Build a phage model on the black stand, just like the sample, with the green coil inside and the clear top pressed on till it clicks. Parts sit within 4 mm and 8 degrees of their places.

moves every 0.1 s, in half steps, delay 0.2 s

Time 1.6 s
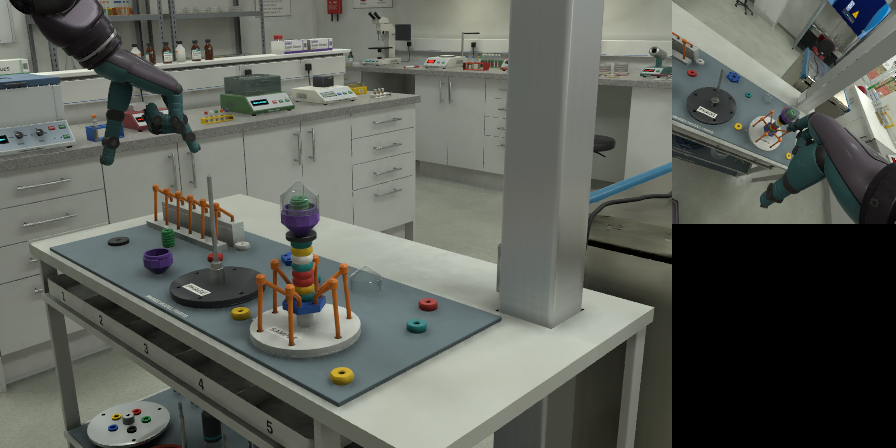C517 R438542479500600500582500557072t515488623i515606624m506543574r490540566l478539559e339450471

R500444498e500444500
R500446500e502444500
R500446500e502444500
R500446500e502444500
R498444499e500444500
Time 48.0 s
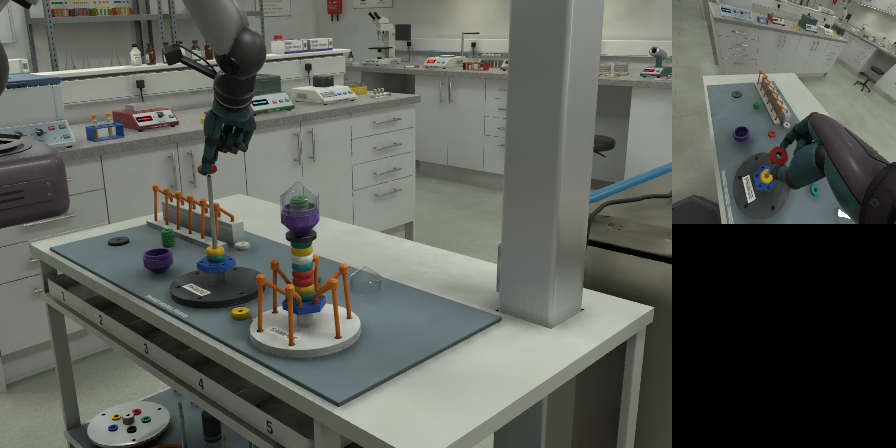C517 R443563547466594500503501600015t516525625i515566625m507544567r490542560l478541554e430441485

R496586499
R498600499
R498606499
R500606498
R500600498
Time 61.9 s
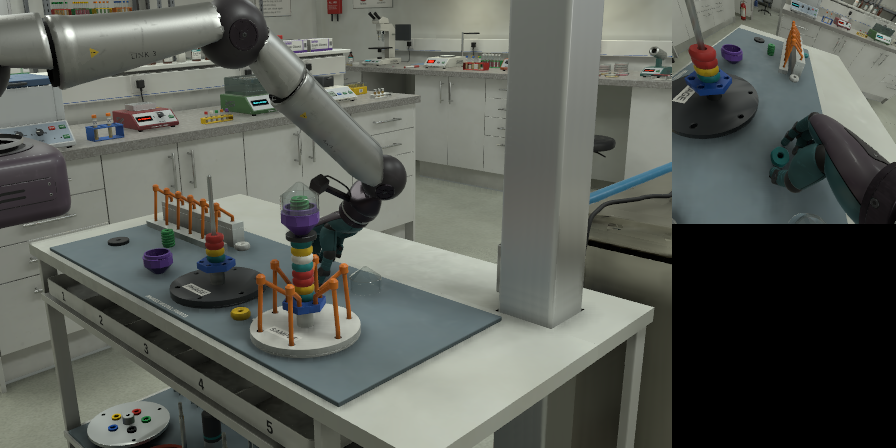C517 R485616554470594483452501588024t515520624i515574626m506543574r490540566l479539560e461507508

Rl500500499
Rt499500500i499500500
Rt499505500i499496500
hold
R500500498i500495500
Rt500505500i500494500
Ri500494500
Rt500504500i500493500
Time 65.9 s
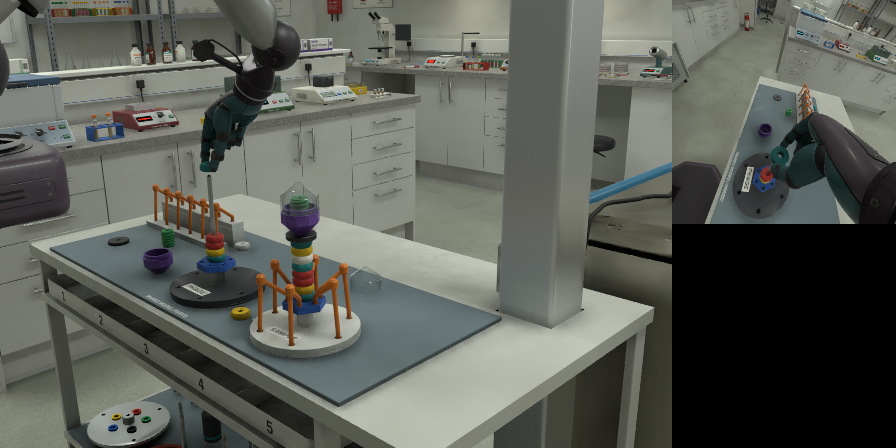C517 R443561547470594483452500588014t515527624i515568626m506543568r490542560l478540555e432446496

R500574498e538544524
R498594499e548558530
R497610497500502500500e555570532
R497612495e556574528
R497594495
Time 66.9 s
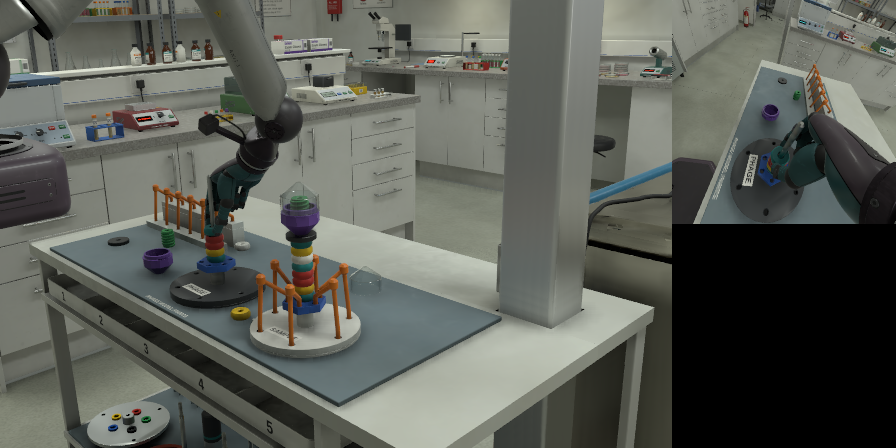C517 R443590547470594483453500588014t515527624i515568626m506543568r490542560l478540555e447464503

hold
R500500498t500503499i501497499
R500498498t499500500i500500501
Rt500498500i500502500
R500496498t500496500i500504500
R500494498t500492500i500507499m500500502r500499501l500500501
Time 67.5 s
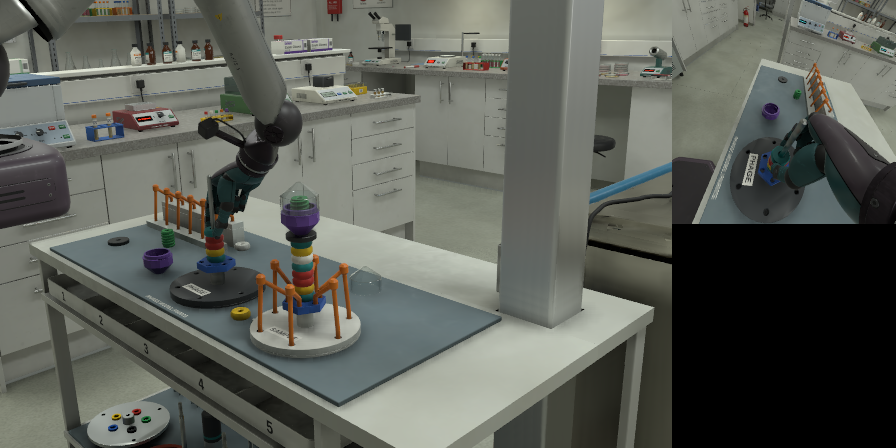C517 R443590547470594484453500588016t515526624i515569626m506543568r490542560l478540555e447465503

R502488500t500494500i500505500m500499503r500499503l501499502
R510468506i500502500m500500505r500498503l501499503
R515444511r500499503
R512412505m500501503r500500502l500500502
R503388497r500500502l500500502
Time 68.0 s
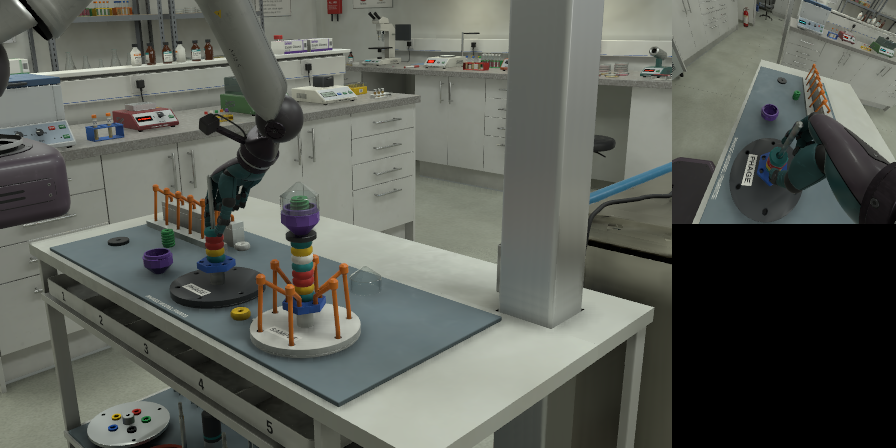C517 R443588547470594484453500588026t515519624i515575626m506543572r490540563l479539557e446464503

R493370489e431416469
R491366488r500500501
R488380491
R488406495
R491440496
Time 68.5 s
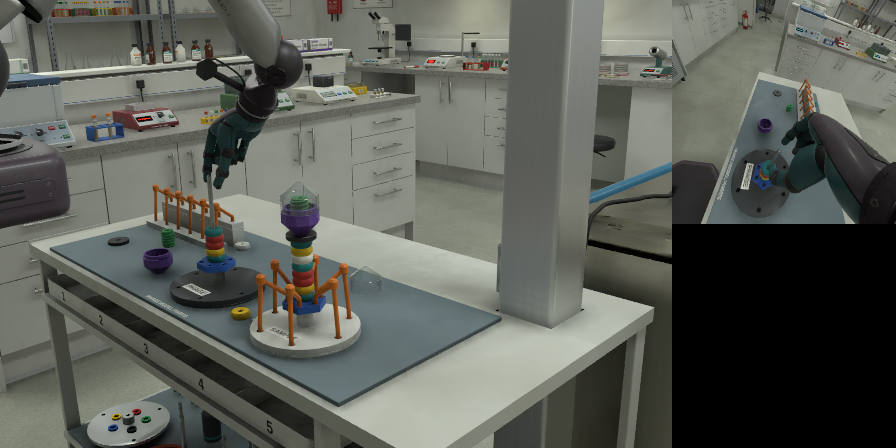C517 R444565547470594484453500588026t515518624i515575626m506544574r490540566l478539559e436450498

hold
hold
hold
hold
B500501500
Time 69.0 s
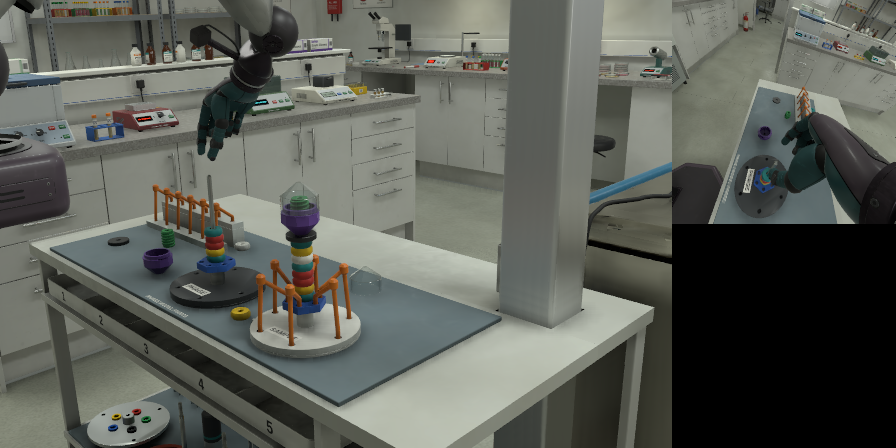C517 R443556547470594484453501588026t515518624i515575626m506544574r490540566l478539559e429443494

B499506500
B498516500
B496529500
B495541500
B494551499
B493558499
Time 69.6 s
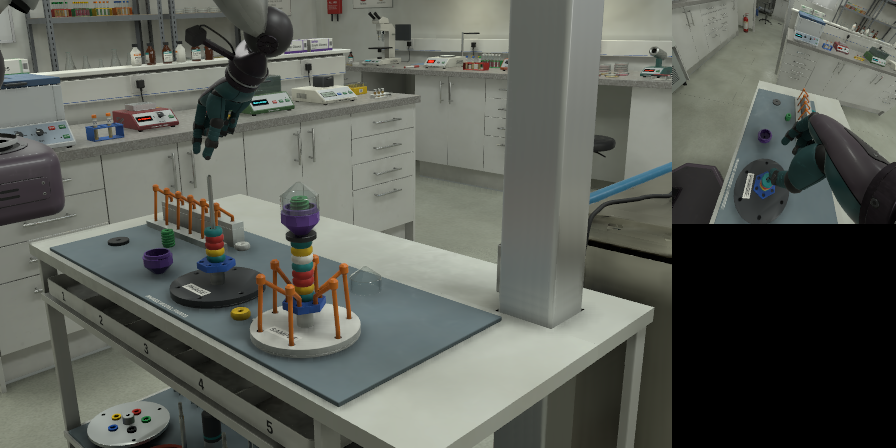C517 R439556550470594484453500588026t515518624i515575626m506544574r490540566l478539559e424443498

B492563499
B492566500
B492568500
B492567499
B492563499
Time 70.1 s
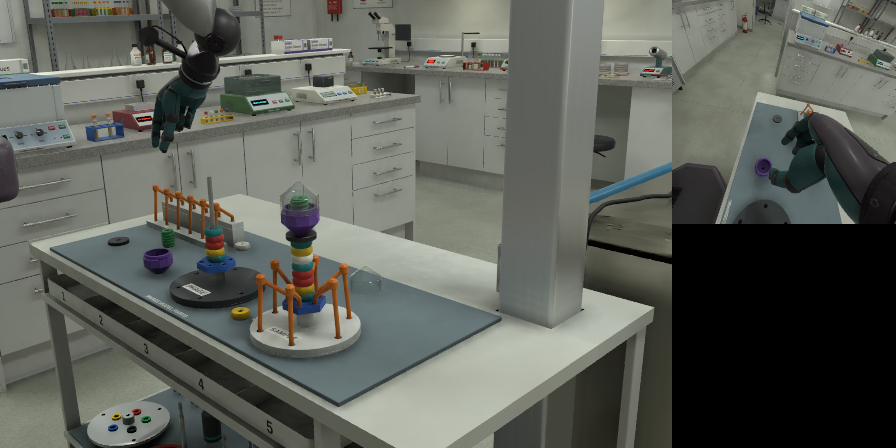C517 R415556570470594484453500588026t515518624i515575626m506544574r490540566l478539559e401443518

B493556499
B494548500
B496539500
B497528500
B498516500
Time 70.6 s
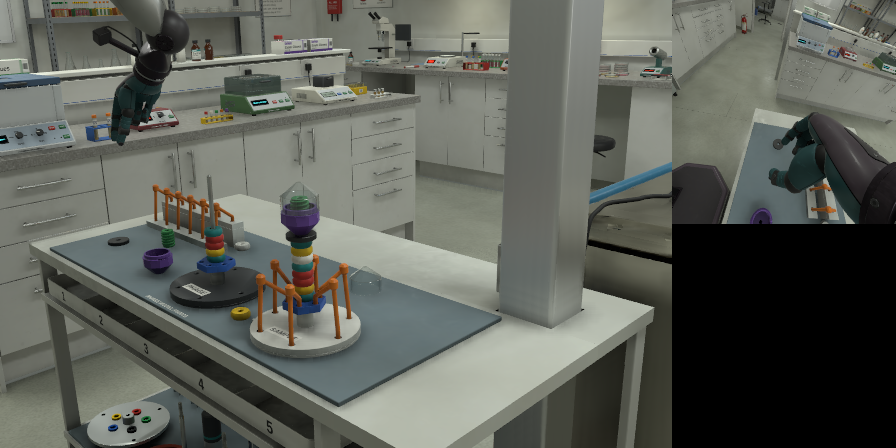C517 R391556590470594483453501588026t515518624i515575626m506544574r490540566l478539559e377443538

hold
hold
hold
hold
hold
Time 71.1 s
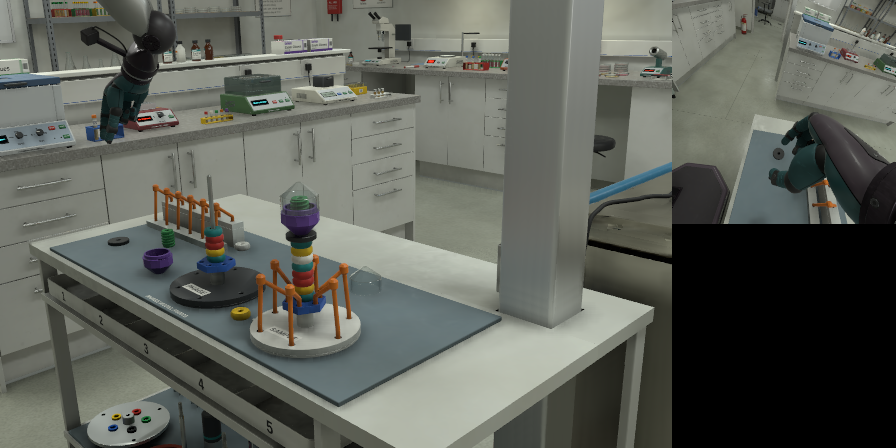C517 R385556595470594484453500588026t515518624i515575626m506544574r490540566l478539559e371443543

hold
hold
hold
R518514481500510500500
R539528464500520500500
R563548444501532498500
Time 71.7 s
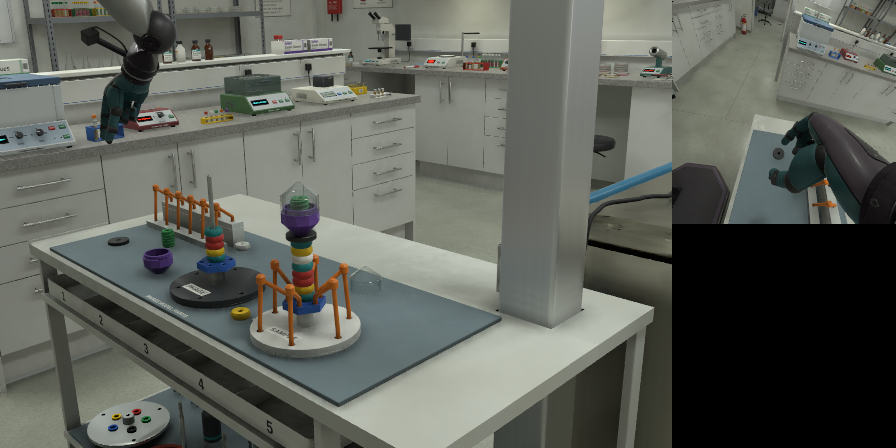C517 R385556595470594484453501588026t515518624i515575626m506544574r490540566l478539559e371443543

R581560434501542498500
R595572432501550496500
R604580436501556498500
R609586450501558496500
R611590464501560496500e569562480
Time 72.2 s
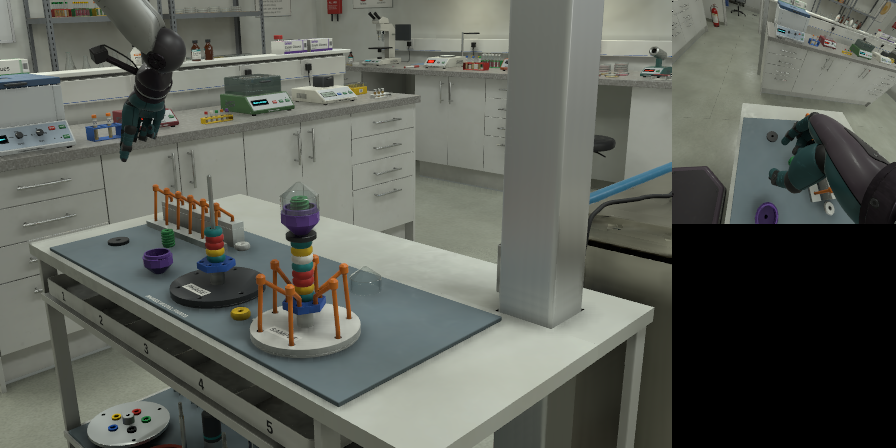C517 R397565586468594491473500596026t515518624i515575626m506544574r490540566l478539559e378447539

R607592483499562496500
R602592498499564496500
R599592518499564494500
R597590535499564494500
R591590555499562494500
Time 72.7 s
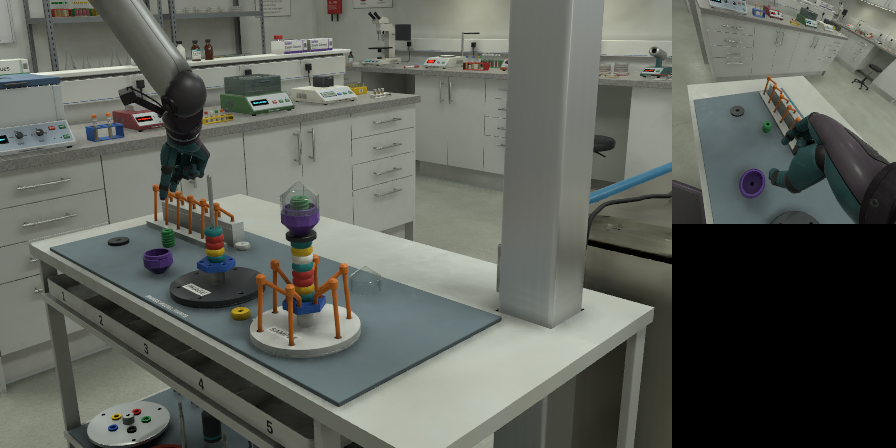C517 R418582580468595504514501599026t515518624i515575626m506544574r490540566l478539559e392459535

R586588568499560494500
R579584584499558494500e540586530
R573578590499554496500e533586535
R559566585499546496500e523576536
R544550572499536496500
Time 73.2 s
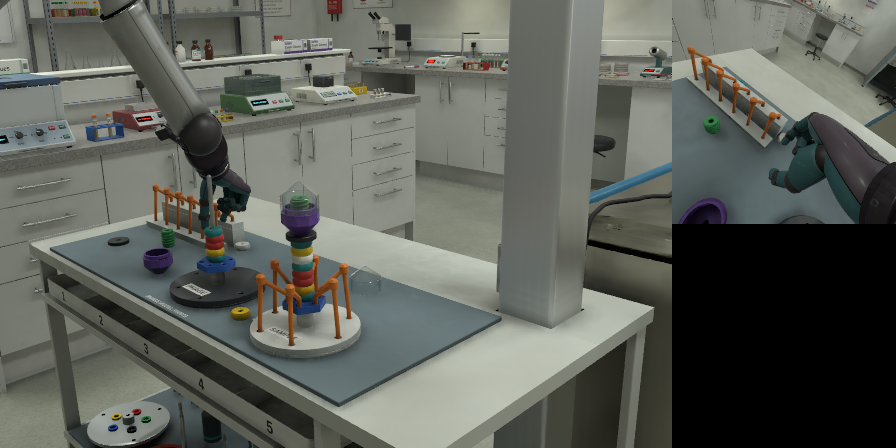C517 R437600591475596515553501585026t515518624i515575626m506544574r490540566l478539559e402475536

R526528549
R513512528501512498500
hold
hold
hold
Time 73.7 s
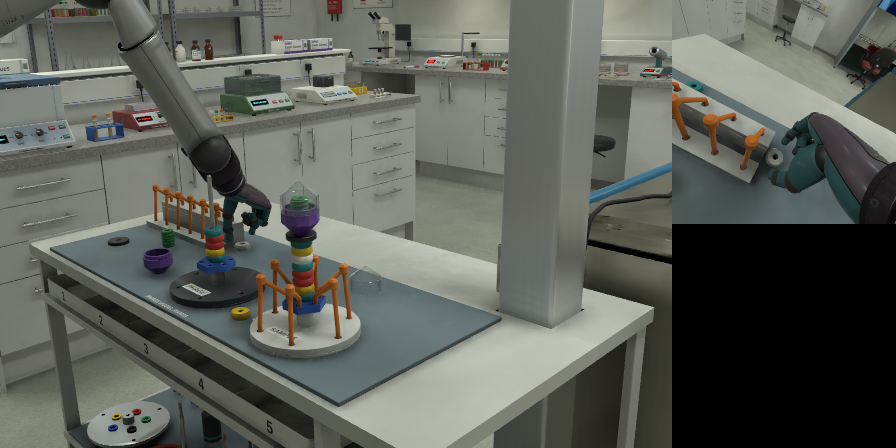C517 R446610603480596519571501571026t515518624i515575626m506544574r490540566l478539559e405486542

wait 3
R498498500
hold
hold
R494514501t500501500i500498500
R492528502
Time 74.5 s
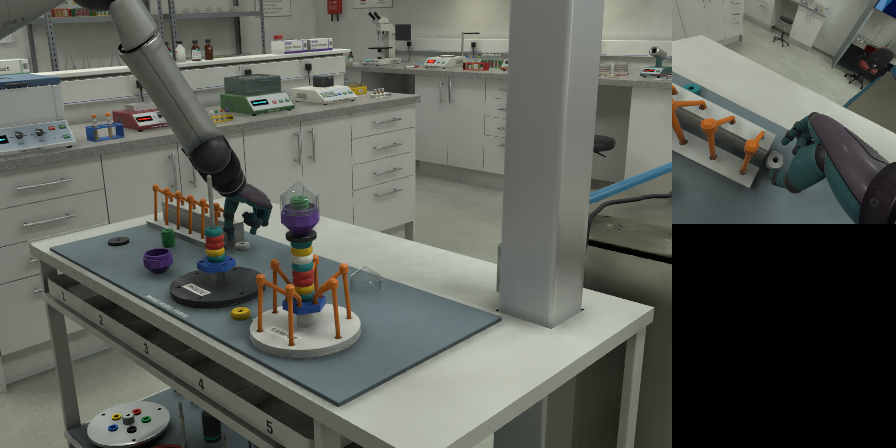C517 R447610604480596520571500570026t515518624i515575626m506544574r490540566l478539559e405486541

R492538500
R493536497
R495524497
hold
hold
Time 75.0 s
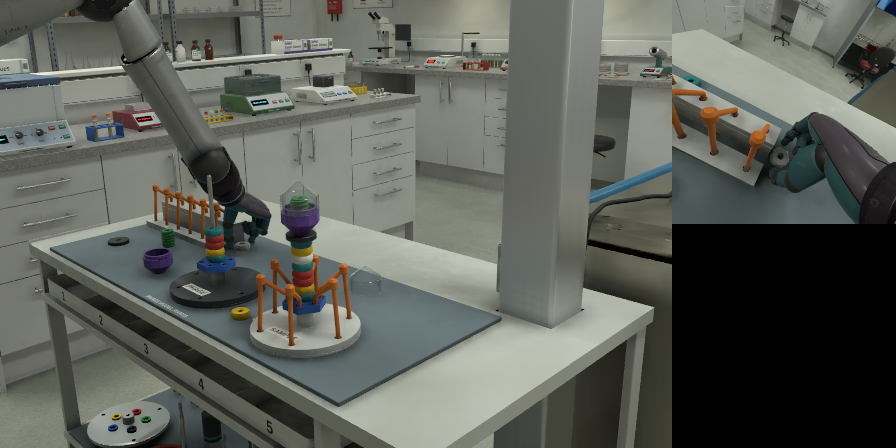C517 R446616604480596520571500570025t515519624i515574626m506544574r490540566l478539559e407490541

hold
Rt500505500i500493500
R498502499
Ri500492499
R497502497t499505500i500491499
Rt499505500i500491499
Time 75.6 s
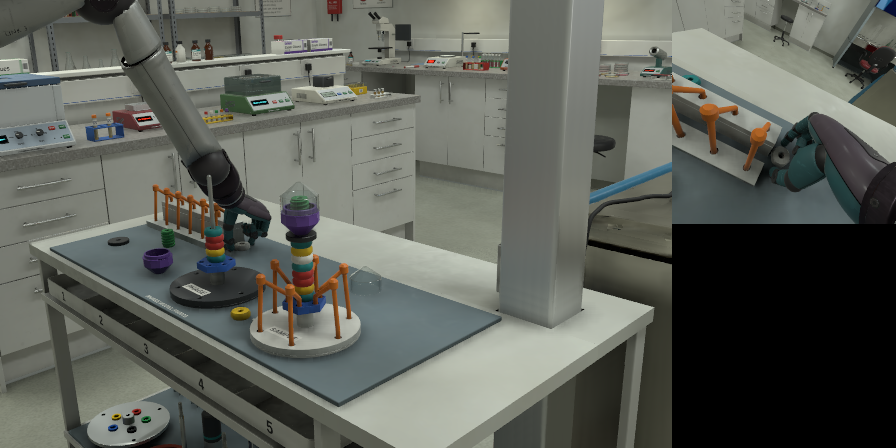C517 R446616605481596520571500570021t516522625i515572626m506544574r490540566l478539559e407491541

Rt499501499i500497499
Rt500505499i501493498m500500498r500500498l501500498
Rm500500497r500500497
R498500499t500506499m500500497r500500497l501500497
R498498499m500500497r500500497
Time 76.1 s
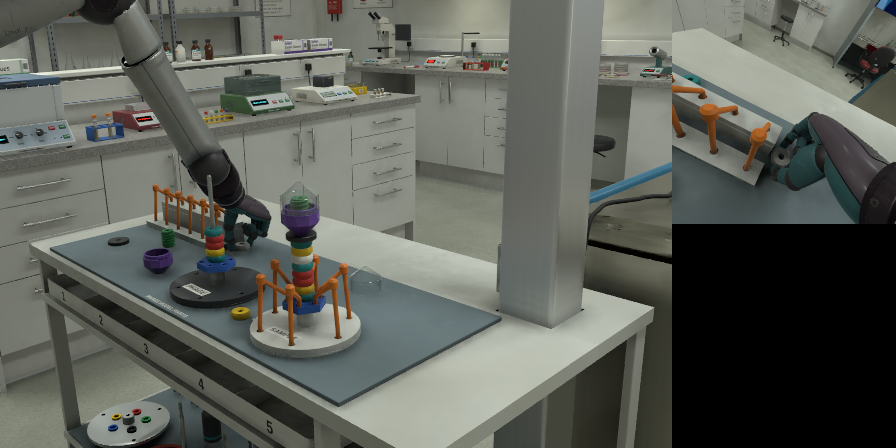C517 R446616605481596520571500570017t516523624i515567626m506544574r490540566l479539559e407491541

R499488494m500500497r500500497l500500498
R498472484
R499444461t500506499m500500497r500501498l500501498
R495420435500498500500
R493402417500496500500
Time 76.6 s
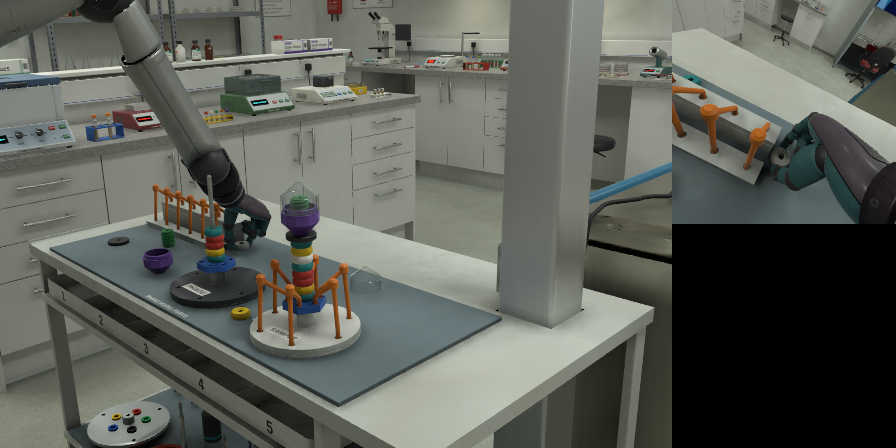C517 R446615604480596520571500570017t516524624i515567625m507544569r490540561l479539555e407490541

R491396408r500501499l500501499
R492392405500496500500
R494390405498496500500
R492390405498494500500
R492390403
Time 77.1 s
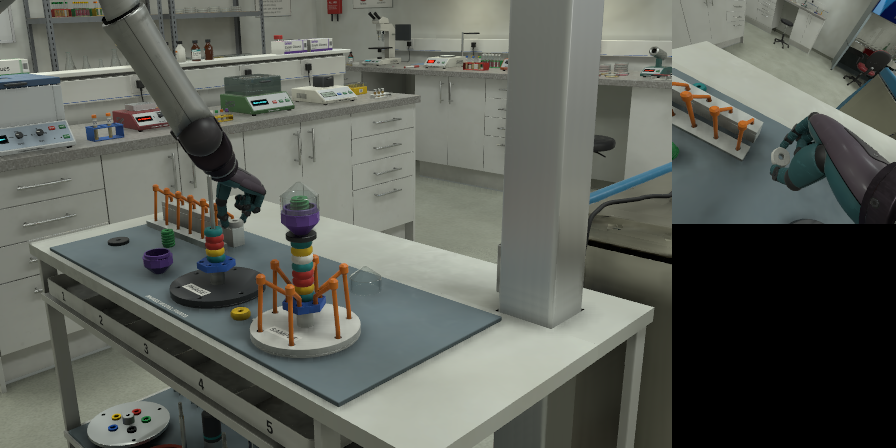C517 R445598589481596520570499571017t516524624i515567625m507544567r490541559l478541553e402473532

R489392402500496502500
R491392399500496502500e437422476
R491392401500496502500
R491392399500494502500
R490398396
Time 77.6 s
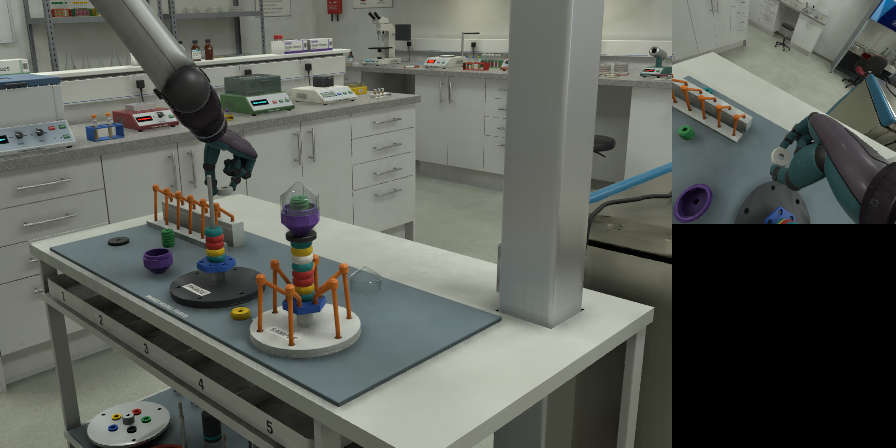C517 R444576570480596519568499573017t516524624i515567625m507544567r490541559l478541553e390454525

R489414394500494502500
R491460412
R496508441
R499528469
hold
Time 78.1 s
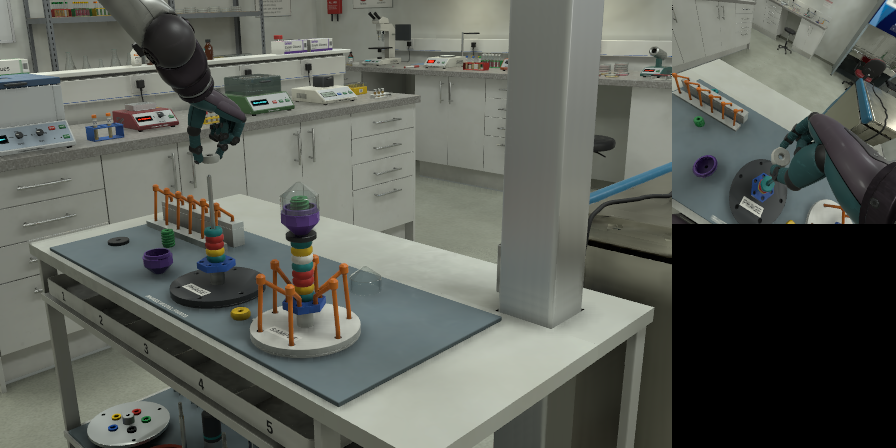C517 R442558550479596518566500575016t516524624i515567625m507544567r490541559l478541553e379444519

hold
hold
hold
hold
R496506501
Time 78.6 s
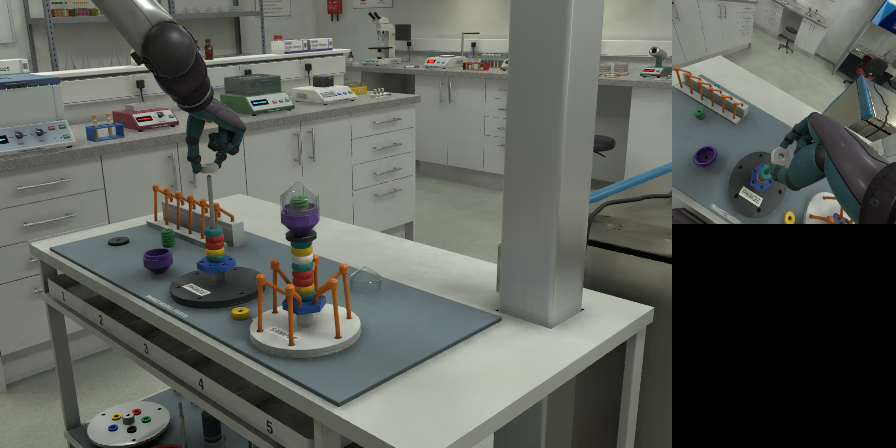C517 R443562547479596518565500576016t516524624i515567625m507544567r490541559l478541553e382446517

R497518503
R497534503
R496550501
R496568499
R495584497
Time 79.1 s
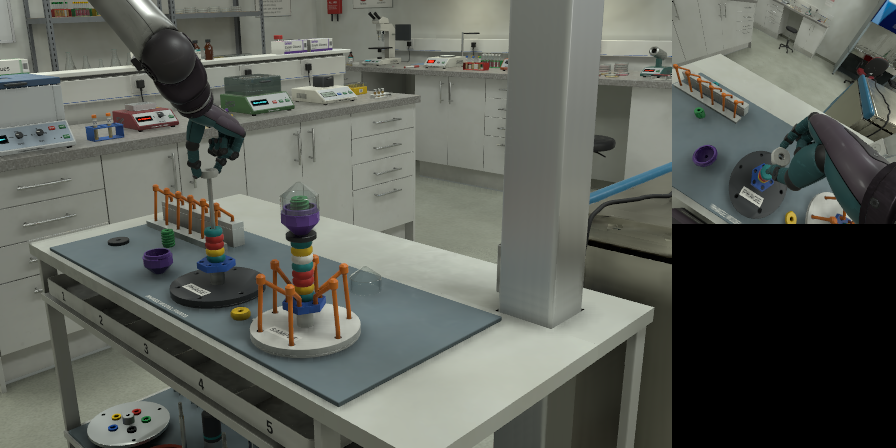C517 R442565547479596518565500576016t516524624i515567625m507544567r490541559l478541553e383447517

R495594497e553556490
R495592497
R497576495i501494499
R497554497
R497530497
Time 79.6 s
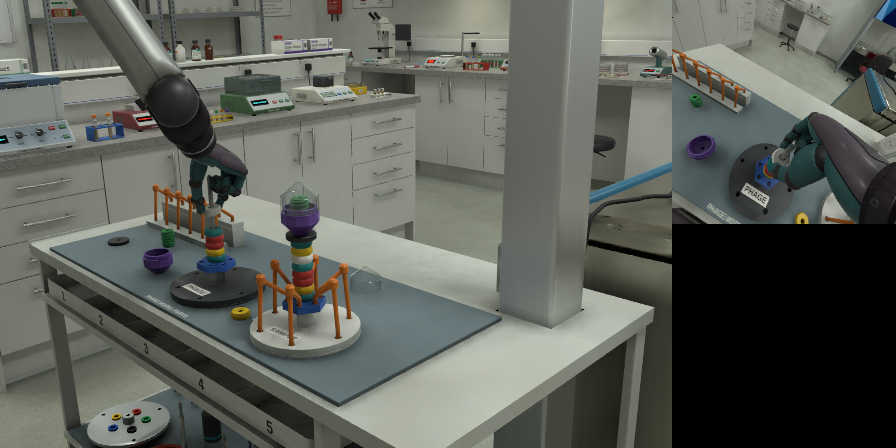C517 R442581547478596518565500576013t516527624i515566625m507544566r490541559l478541553e392456515

hold
hold
Rt498502500
hold
hold
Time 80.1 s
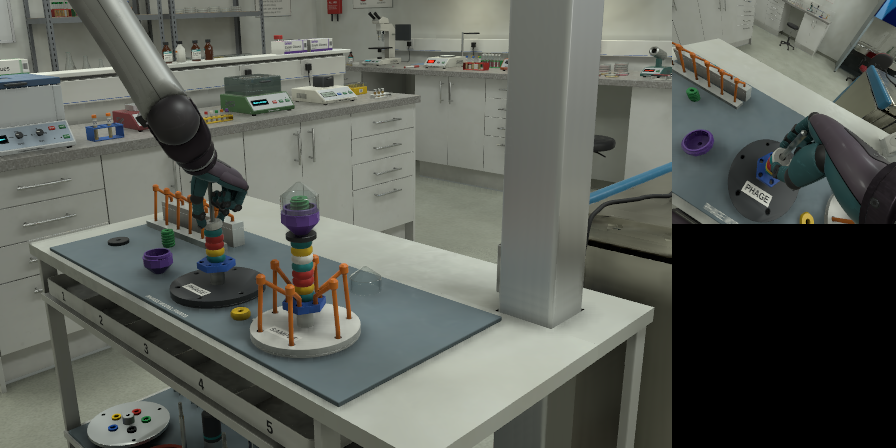C517 R442586547479596518565500576013t517527624i515566626m507544566r490541559l478541553e396461514

R499502496t499502499i500497499
Rt500501500i500501500
R499500496t500498500i500502500
R499498496t499495500i500504500
R499494496t499491500i500508500m500500502r500500502l500500501
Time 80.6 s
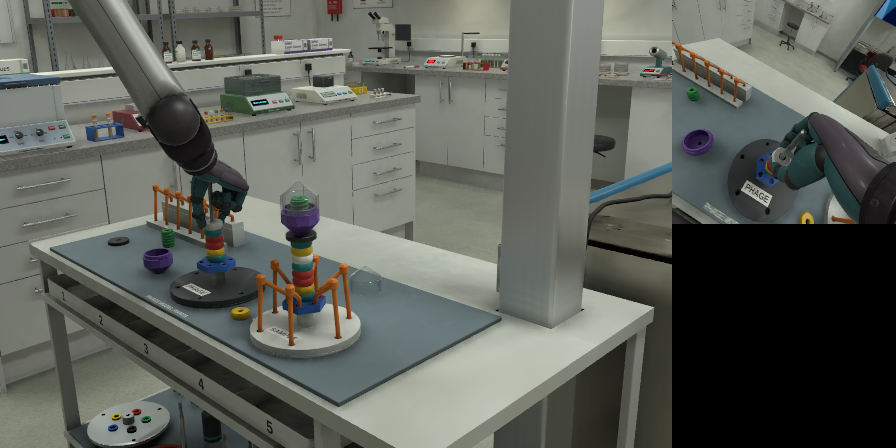C517 R442587547479596518565500576015t517526624i515568626m507544566r490541559l478541553e396461514

R503486493t499492500i500508500m500500505r500498503l501498503
R516466482t499496501i500504500m500500506r500498503
R533452467498498499500t499499500r500499503l501499503
R543476447491490490500m500500503l500500502
R539520431483480479500r500500502l500500502
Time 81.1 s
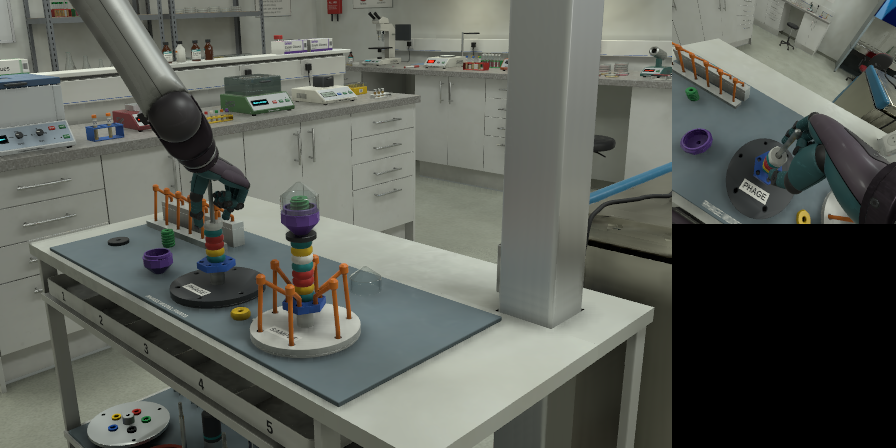C517 R444584545479596518565500576028t516517625i515577626m507544572r490540562l479539556e395460514

R529568421479470470500r500500502l500500502
R521598417477466464500
R517612416477464462500r500501501l500500501e541574439
R517614416478466460500e537580430
R513602425481468463500e529576431
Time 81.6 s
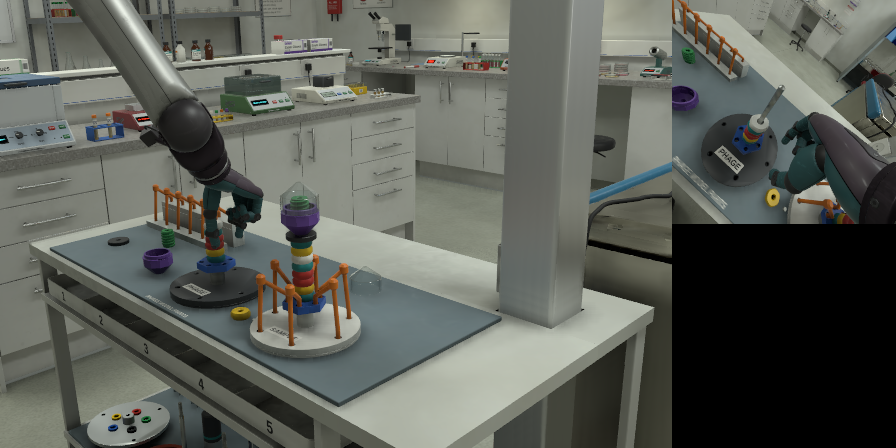C517 R451592531492600505552500585027t515518624i515576626m507544574r490540565l479539559e398464509

R510582440486474468500e520566436
R505552462
R501526479495492489500
hold
hold
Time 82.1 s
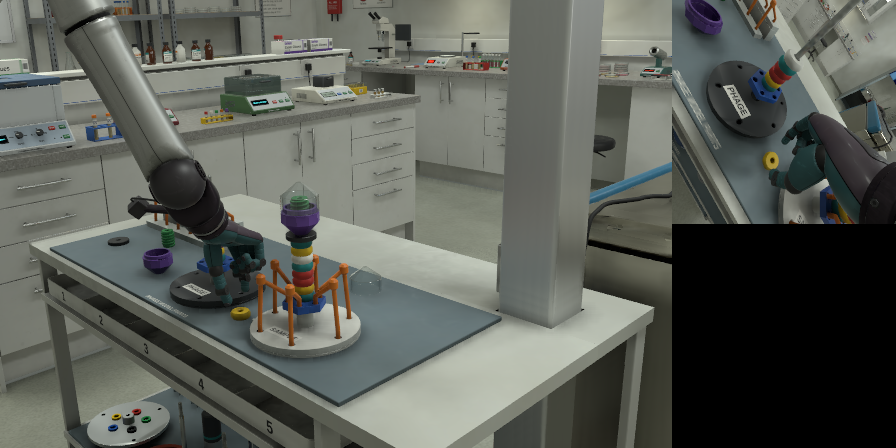C517 R455609518513599495536500593027t515518624i515576626m507544574r490540566l479539559e403478497

R498498500
hold
R500506500t500503500i500496499
R502522500t500506500i500493499m500500497r500500498l500501498
R502534500t500502500i500497500m499500500r499500500l501500500
R502540500t500505500i500495500m500500498r500500498l500500499
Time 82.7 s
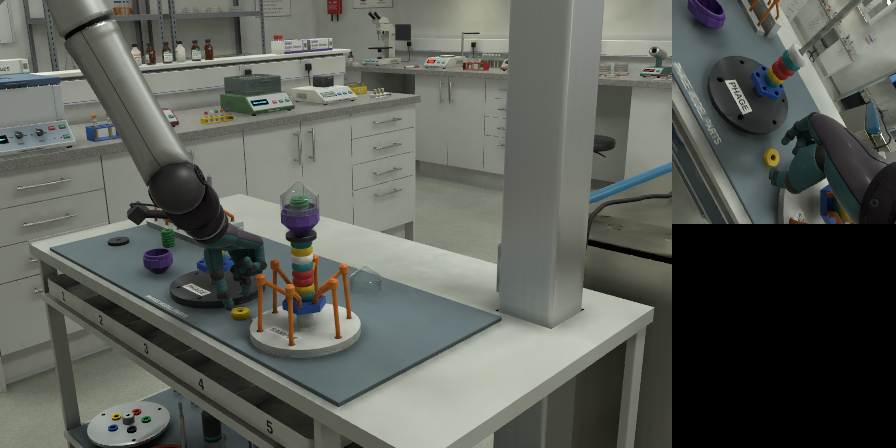C517 R455611518514599494535500594025t515519624i515574625m507544574r490540566l479539559e404479496

R500530500t500498500i500503500m500500502r500500501l500500501
R498518499l500500501
R498506499
Rr500500501
hold
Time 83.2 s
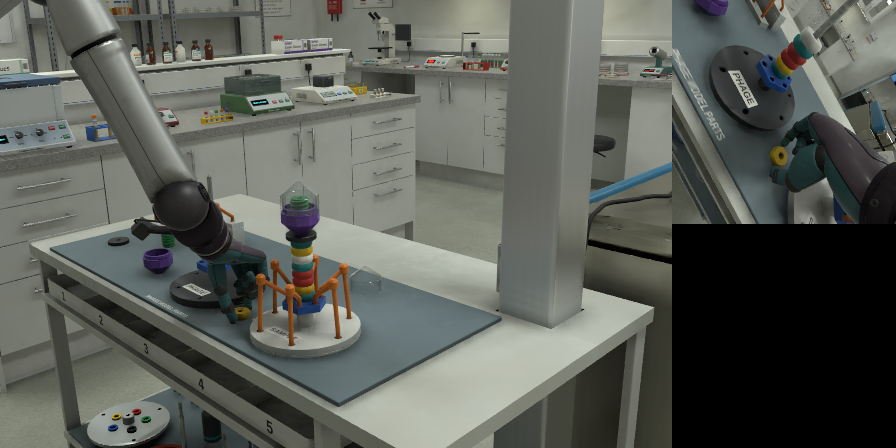C517 R456616518514599494535500594022t515521624i515573625m506544574r490540565l479539559e406485495

Ri499501501
Rt500503501i500497501
R498502499t500504500
R500502498t500505500i500495500
R500502498t500506500i500493500
Rt500504500
Rt500501500i500492499
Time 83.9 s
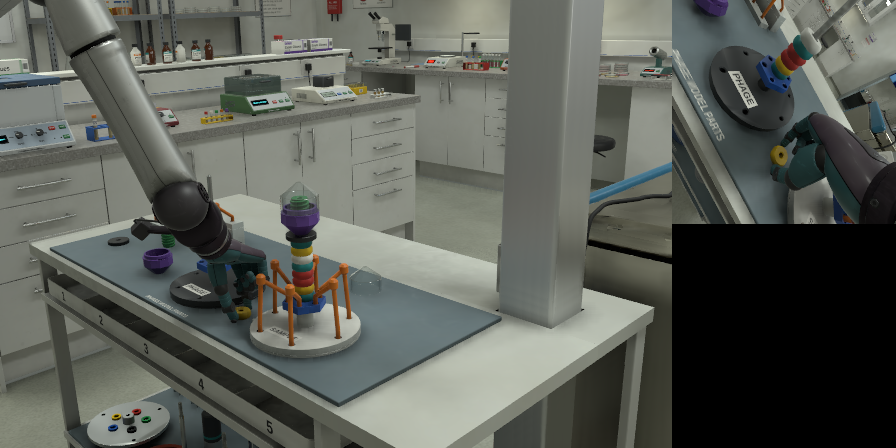C517 R456616518515599495535500594017t515525624i515571626m506544574r490540566l479539560e406485494

Rt500503499i500494498m500500499r500500499
Rt500506499i501492498m500500497r500500497l500500498
hold
Rt500506499m500500497r500500497l501500497
R497500497m500500497r500500497
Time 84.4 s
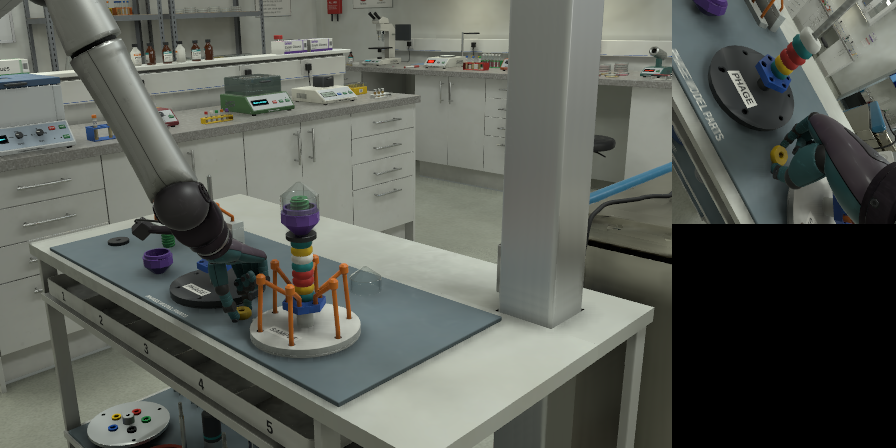C517 R456616518515599495535500594015t516526624i515568626m506544572r490540564l479539558e406485495

R495488497m500500497r500500497l501501498
R495468497
R498432499m500500497r500501498l500501498
R500400500t499504499i500494499m500500498
R499376502e461402536
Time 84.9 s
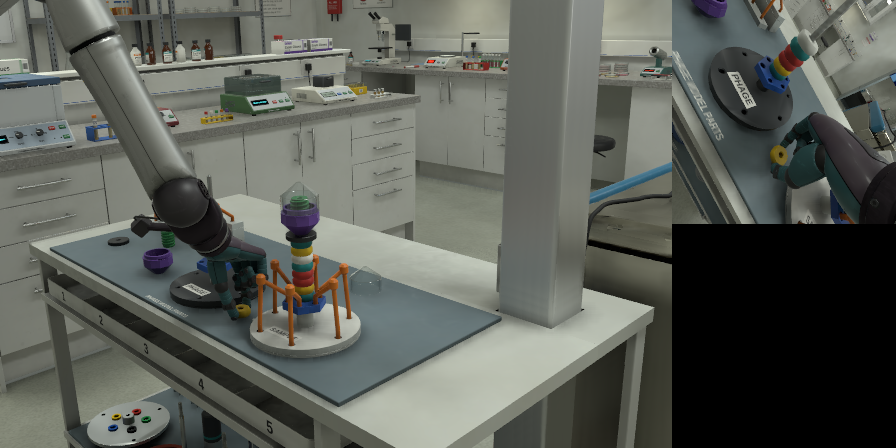C517 R456614517514599494535500594015t516526625i515568626m507544568r490540561l479540555e405484495

R496362509500498500500i501494499m500500501
R492358518t500506499r500500501l500500501
R486358528500496500500
R479362540500494500500
R471368552500490502500
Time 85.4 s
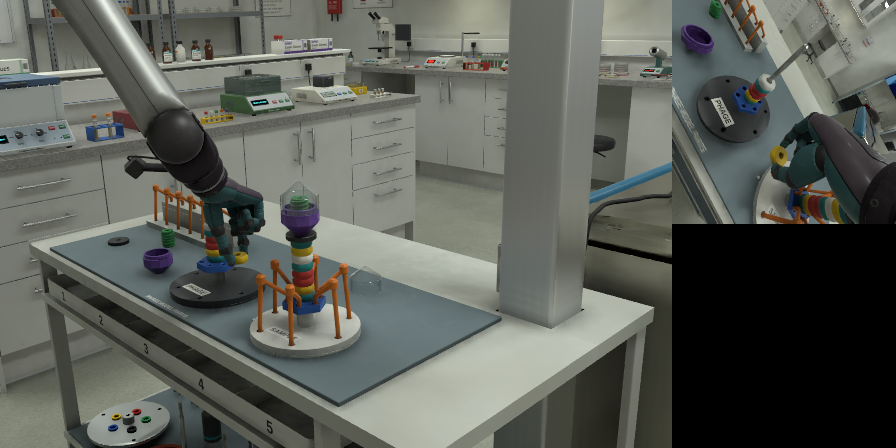C517 R456590519515599494535500594015t515526625i515568626m507544567r490541560l479541554e398465501

R463382570500488502500
R457396586500484502500t500507498l500500499
R448414601500482500500i501493498m500500499r499501499e435442554
R445434607500482500500t500505499i500495499
R450468594500484500500m499500500
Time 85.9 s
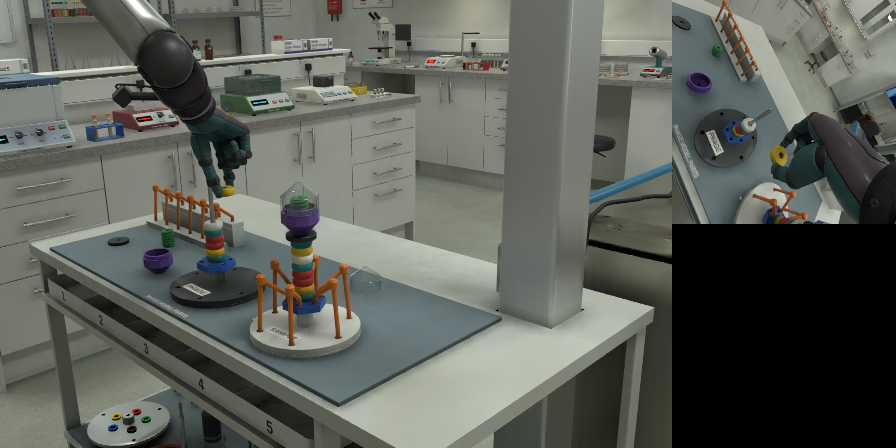C517 R450566531515599496528500596015t515526624i515568626m507544567r490541560l478541554e384448510

R462498573500488500500m500500501l501500501
R477510542t501505499r500500501
R488510519
hold
hold
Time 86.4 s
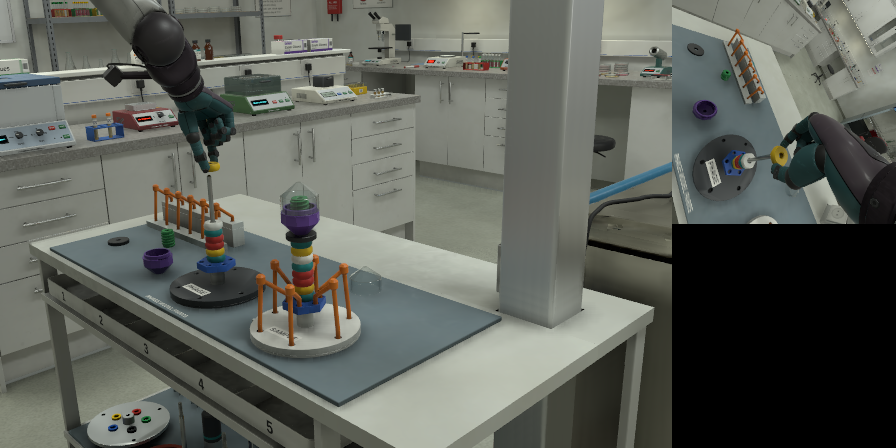C517 R443561547515599497519500598015t515526624i515568626m507544567r490542560l479541555e377442517

hold
hold
R499508496
R499516494
R501522494501500506500
R501522496503500512500
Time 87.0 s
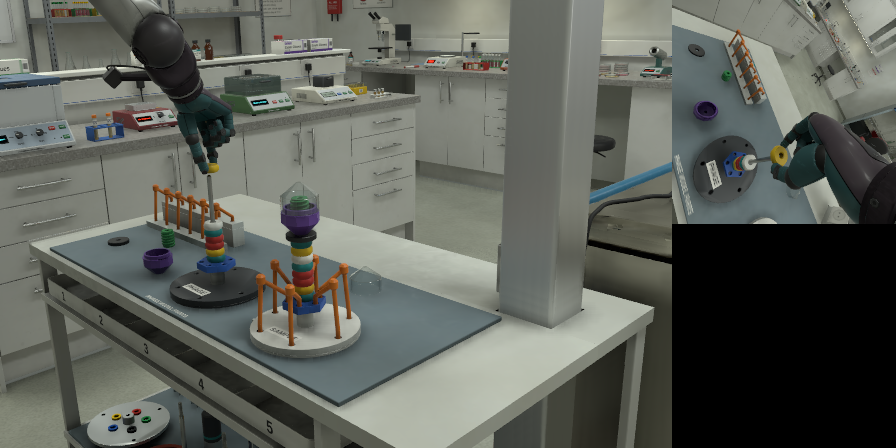C517 R442562547515599497519500598015t515526624i515568626m507544568r490542561l479541555e377442517

R501518498505500521500
R504516499507500529500
R503512497506500534500
R503514497506500535500
R503524497506500534500t499506499i501495499
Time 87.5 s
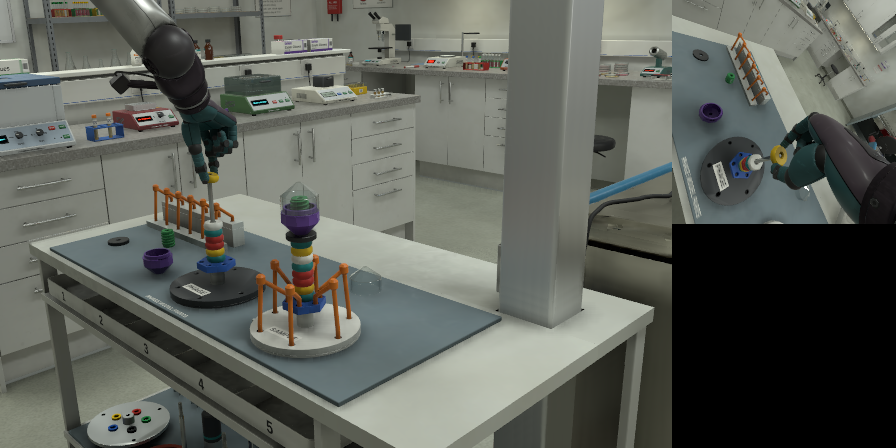C517 R443566547506600499519500598015t516526624i515568626m507544568r490542561l479541555e382446517

R503538497505500530500
R501564498505500519500
R500586498
R498584499501500504500e547558499
R498566499
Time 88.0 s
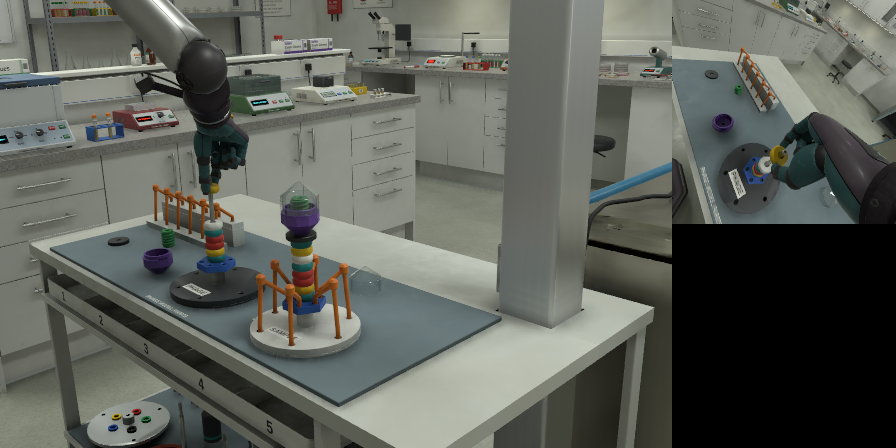C517 R443572547485599503518500598015t515526624i515568626m507544568r490542561l479541555e391455519

R498538499
R498518499
hold
hold
hold
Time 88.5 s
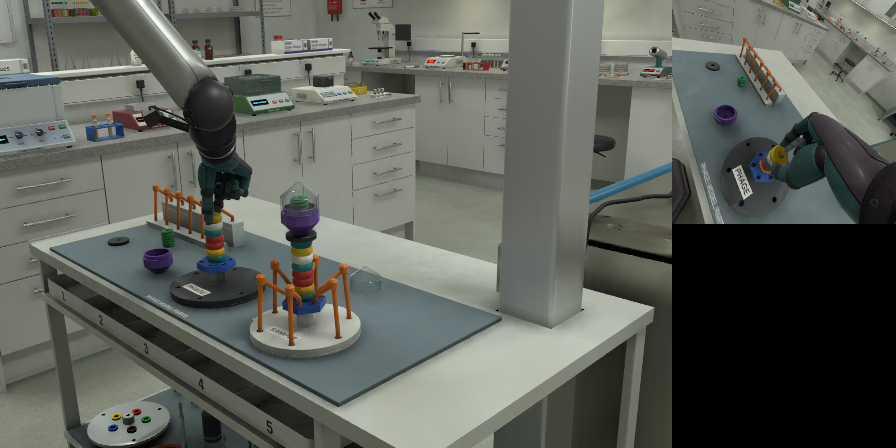C517 R443584546483598503518500598015t515526624i515568626m507544568r490542561l479541555e398463518

R498498500t500502500i500497500
Rt500501500i500500501
R498496500t500498500i500502500
R498496499t500496500i500504500
R500494498t500492500i500508499m500500502r500500501l500500501
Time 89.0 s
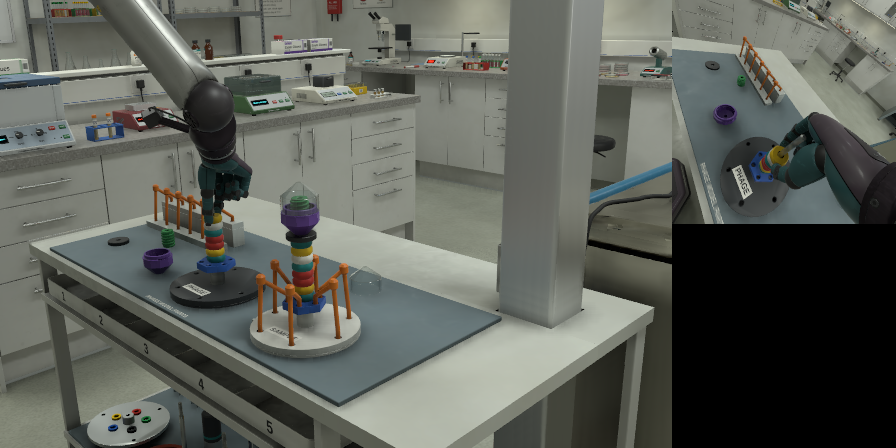C517 R443584546483598503519500598016t515526625i515569626m507544568r490542561l479541555e398463518

R503488497i500506499m500500504r500499503l500499502
R523472493m500500505r500498503l500498503
R542456496r500499503
R550454527500496500500m500500502r500500502l500500502
R543464570500492500500i500499500r500500502
